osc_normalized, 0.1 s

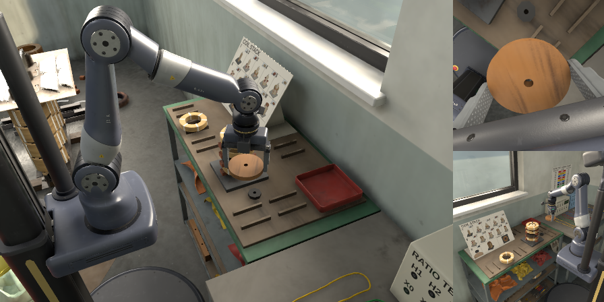R 444 -97 213, 0 1 -100, 83 -56 -1, 99. Base. Camera 119 -799 881, 28 73 -62, 92 -39 -4

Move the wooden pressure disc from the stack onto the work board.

[-0.008, -0.026, -0.163, -0.007, -0.001, -0.119, -0.64, 0.000, 0.000, 0.000]
